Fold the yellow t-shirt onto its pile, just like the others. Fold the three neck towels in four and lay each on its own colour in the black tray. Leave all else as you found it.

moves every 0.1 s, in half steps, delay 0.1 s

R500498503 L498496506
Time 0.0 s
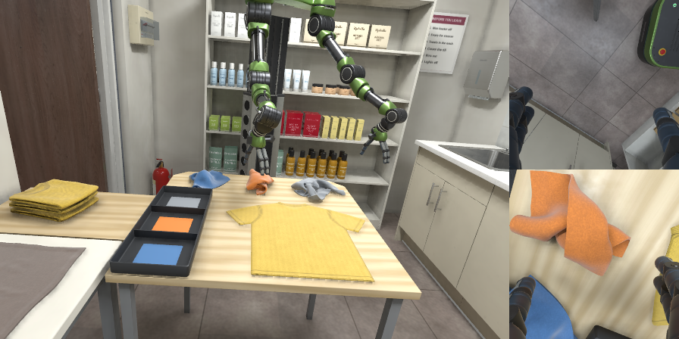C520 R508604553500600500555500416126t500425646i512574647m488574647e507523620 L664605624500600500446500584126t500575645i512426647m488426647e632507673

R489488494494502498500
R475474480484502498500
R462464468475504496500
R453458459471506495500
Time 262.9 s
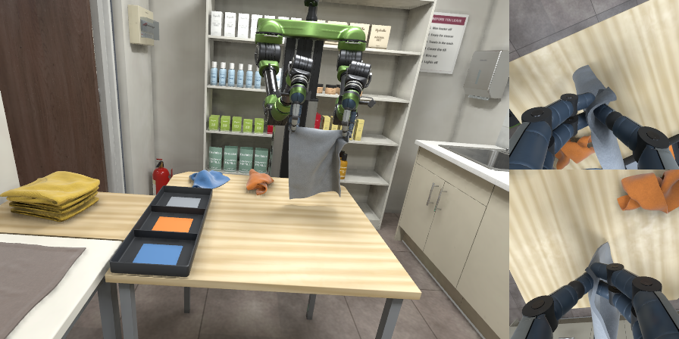C520 R540554524497599486513514598000t500494646i512504646m488505648e531558613 L588556520498599487453487413000t500507645i512493646m488494647e612552612

hold
hold
hold
hold
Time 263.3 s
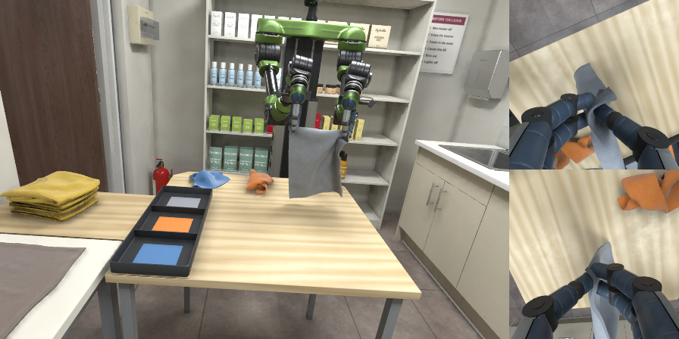C520 R540554524497599486513514598000t500494646i512504646m488505648e531558613 L588556520498599487453487413000t500507645i512493646m488494647e612552612

hold
hold
hold
hold
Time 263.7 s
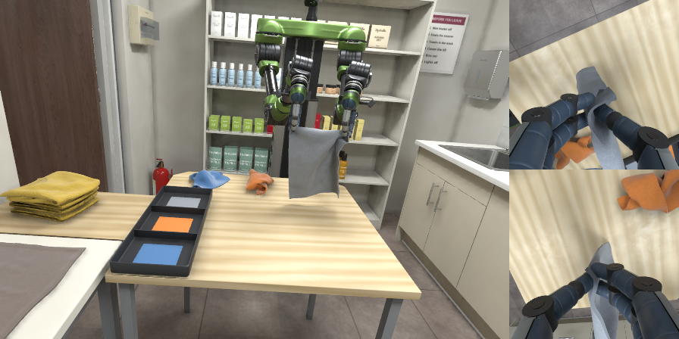C520 R540554524497599486513514598000t500494646i512504646m488505648e531558613 L588556520498599486453487413000t500507645i512493646m488494647e612552612

hold
hold
hold
hold
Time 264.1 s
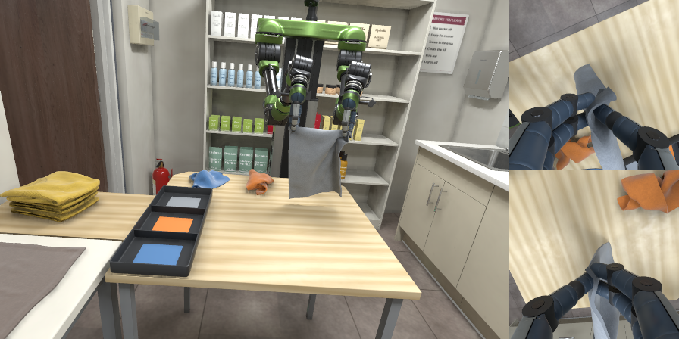C520 R540554524497599486513514598000t500494646i512504646m488505648e531558613 L588556520498599486453487413000t500507645i512493646m488494647e612552612

hold
R501502506 L501514508
R501504508 L503530512
R500508513 L502544517
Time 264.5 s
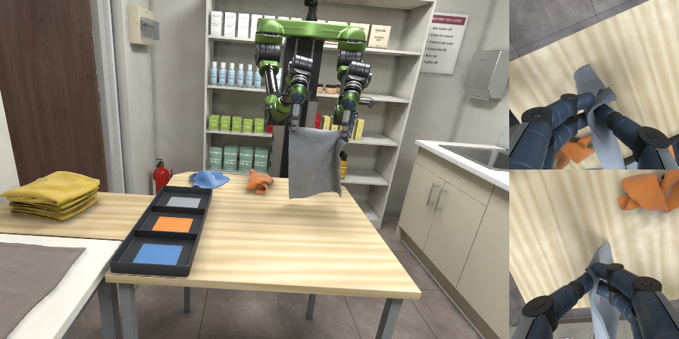C520 R540554524497599486513514598000t500494646i512504646m488505648e531558613 L588556520498599487453487413000t500507645i512493646m488494647e612552612

R499510514 L502548517
R497510513 L499552517
R499510512 L498550516
R498506509 L499538512
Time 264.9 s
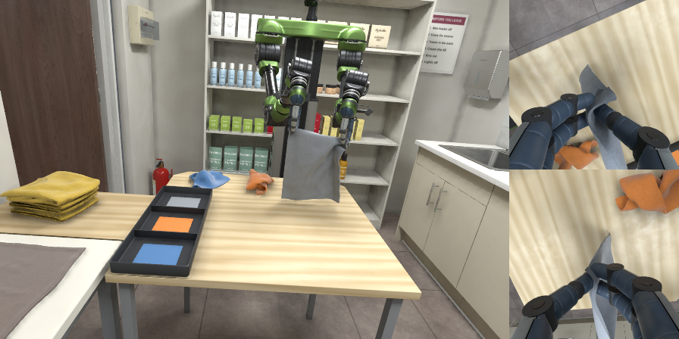C520 R540556526497599486513514598000t500494646i512504646m488505648e531560615 L588564522498599487453487413000t500508645i512493646m488494647e613557616

hold
hold
hold
hold
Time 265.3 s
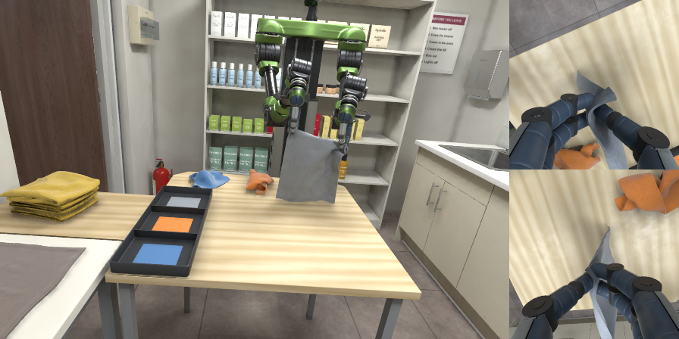C520 R540557527498599486513514598000t500494646i512504646m488505648e530561616 L587568523498599487453487413000t500508645i512493646m488494647e613559619

hold
hold
hold
hold
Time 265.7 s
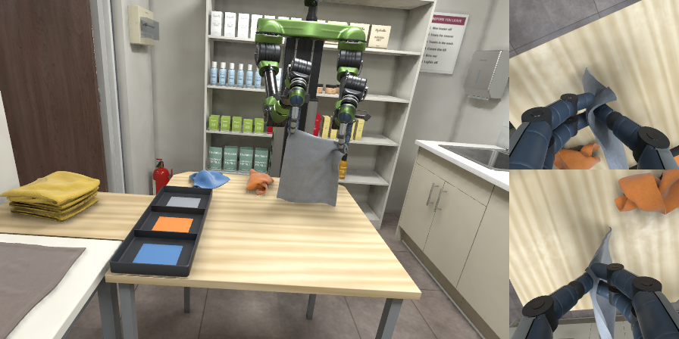C520 R540557527497599486513514598000t500494646i512504646m488505648e530561616 L587568523498599487453487413000t500508645i512493646m488494647e613559619

hold
hold
hold
hold
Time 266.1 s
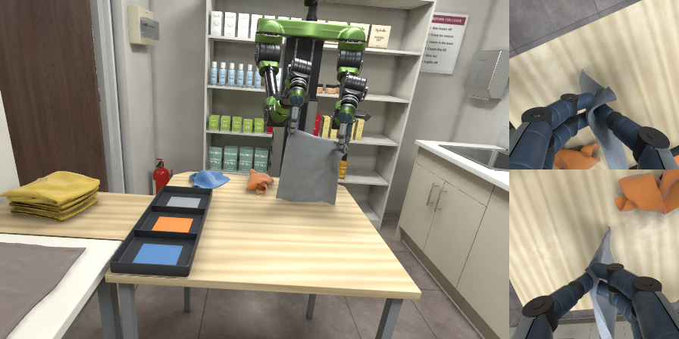C520 R540557527497599486513514598000t500494646i512504646m488505648e530561616 L588568523498599487453487413000t500508645i512493646m488494647e613559619

hold
hold
hold
hold
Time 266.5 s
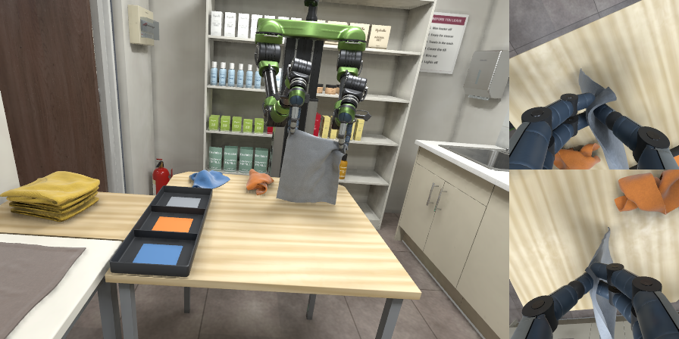C520 R540557527497599486513514598000t500494646i512504646m488505648e530561616 L588568523498599487453487413000t500508645i512493646m488494647e613559619

hold
hold
hold
hold
hold
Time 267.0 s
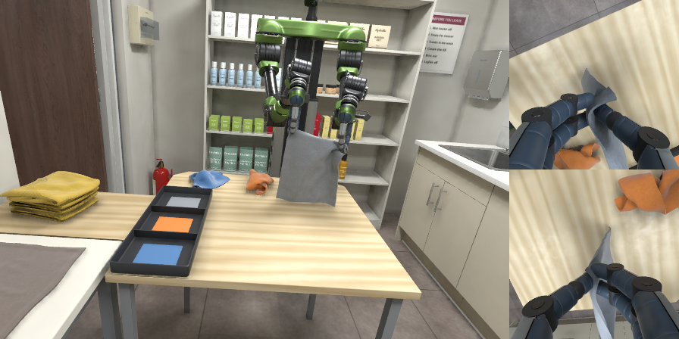C520 R540557527497599486513514598000t500494646i512504646m488505648e530561616 L588568523498599487453487413000t500508645i512493646m488494647e613559619

hold
hold
hold
hold
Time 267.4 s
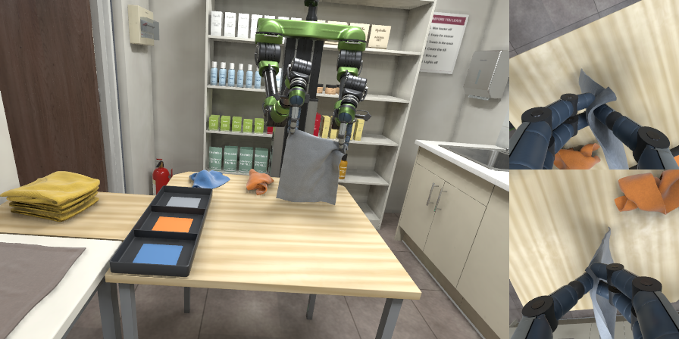C520 R540557527497599486513514598000t500494646i512504646m488505648e530561616 L588568523498599487453487413000t500508645i512493646m488494647e613559619

hold
R499504517 L502506517
R500512533503498500500 L504512534503500500500
R503518545 L505518549
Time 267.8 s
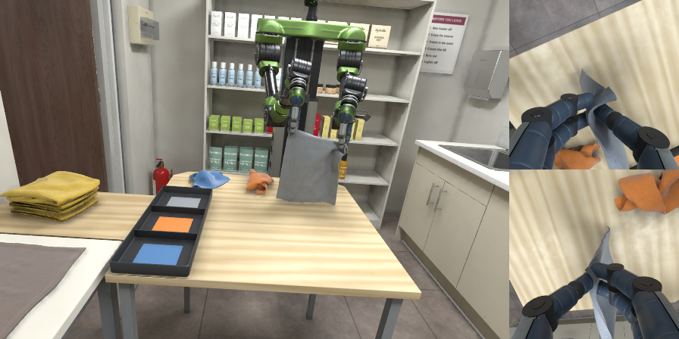C520 R540557528497599486513514598000t500494646i512504646m488505648e530561616 L588569524498599487453487413000t500508645i512493646m488494647e613560619

R505520549504498501500 L506520555504502498500
R507522550506498499500 L506522558504502498500
R507524553 L504524556506502499500
R506530555506498499500 L504528556506504499500
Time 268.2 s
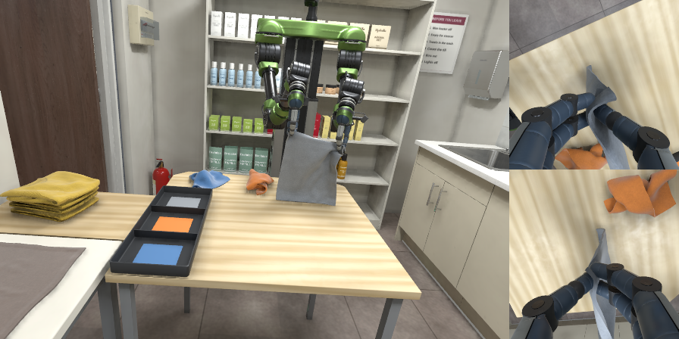C520 R541561535498599489512512599000t500494646i512504646m488505648e530565621 L588572532499599488452489413000t500508645i512493646m488494647e614564624

R506536558506498499500 L505536559506504499500
R503540558506498499500 L505540562506504499500
R503542558507498498500 L506540565507504498500
R502544557507498498500 L507540566507504498500
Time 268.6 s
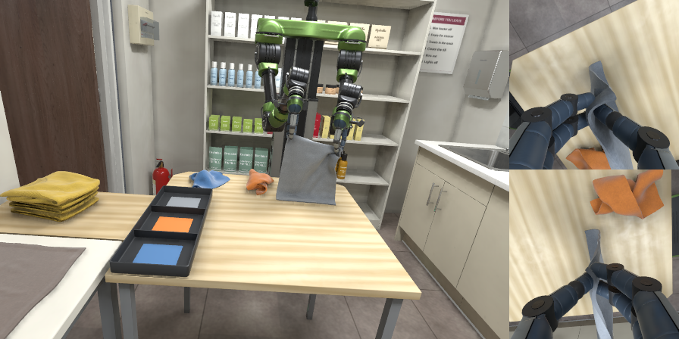C520 R542566543498600491511509599000t500494646i512504646m488505648e529569627 L589577541499600491451492413000t500507645i512493646m488494647e615569631

R501546554507498498500 L507540566507504498500
R500546556506498499500 L504544564506504499500
R499546557506498499500 L501546561506504499500
R499546557 L500548558
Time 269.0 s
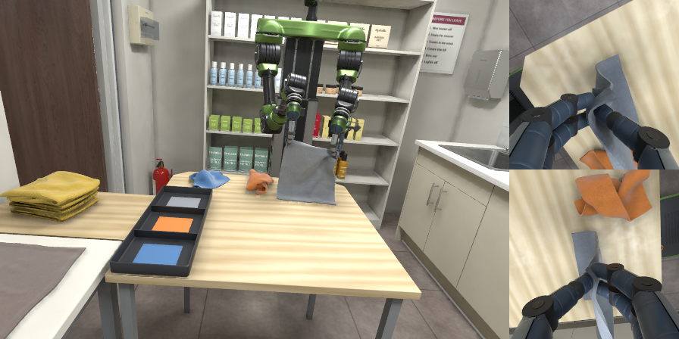C520 R542574552499600495510505599000t500494646i512504646m488505648e528574635 L590584551500600494449495414000t500507645i512493646m488494647e617574639

R497546556504498501500 L502550557506502499500
R498546554504498501500 L503550558
R501546554 L505552559
R500548556504500498500 L505550559504500498500
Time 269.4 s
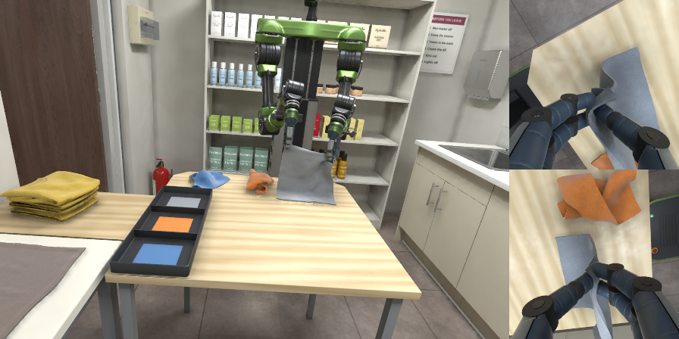C520 R542581560499600497509503600000t500494646i512504646m488505648e526578645 L590592560500600497448497415000t500507645i512493646m488494647e618578648

R500550556504500498500 L503550558504502498500
R498548554504500498500 L502548557506502499500
R498546552504498501500 L500546556
R499532537 L499534540
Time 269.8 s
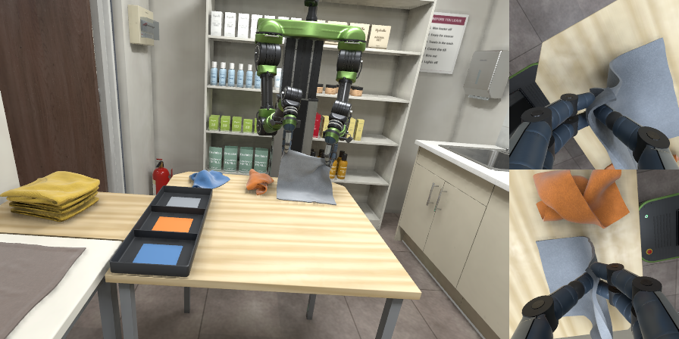C520 R542589569500600499509501600000t500494646i512504646m488505648e524582654 L590600568501600499447500415000t500507645i512493646m488494647e620581657

hold
L501508511
hold
hold
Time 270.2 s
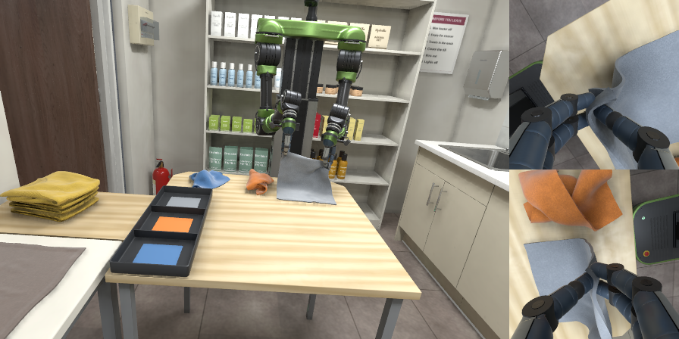C520 R542592572499600500508500600000t500494646i512504646m488505648e523583660 L590603572501600500447500415000t500507645i512493646m488494647e622583663

hold
hold
R497506488 L499504492
R494516472 L497512480500498500500
R492522458 L496518469
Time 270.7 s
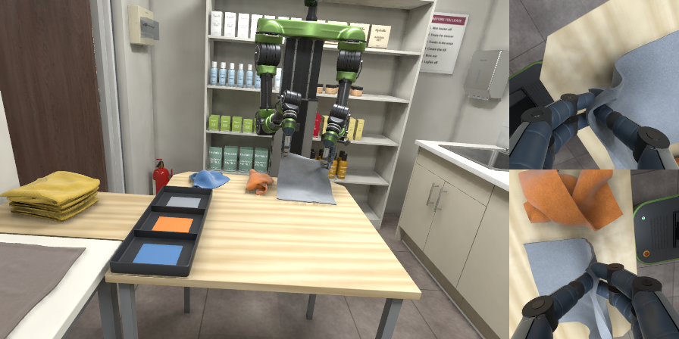C520 R542593571499600500508500600000t500494646i512504646m488505648e523583660 L590603572501600500447500415000t500507645i512493646m488494647e622583663

R489522451 L498520463
R491522450 L497522465500498500500
R491524450 L497522465
R490532447 L494524462
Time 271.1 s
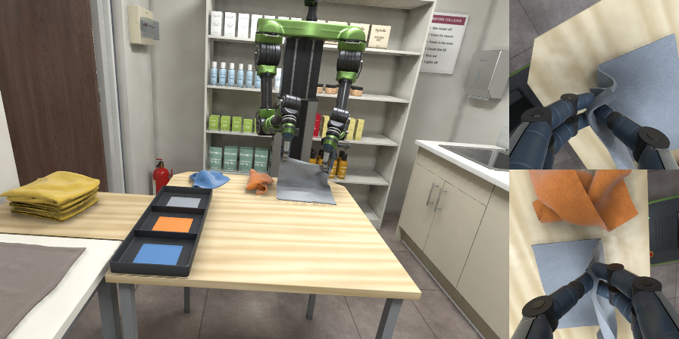C520 R541597564499600500508500600000t500494646i512504646m488505648e523582656 L589607566501600500448501415000t500507645i512493646m488494647e621582659

R487538445498500499500 L493528460500498500500
R485544441 L494530455
R486546436498498499500 L494530452
R489550436 L494532452497498500500
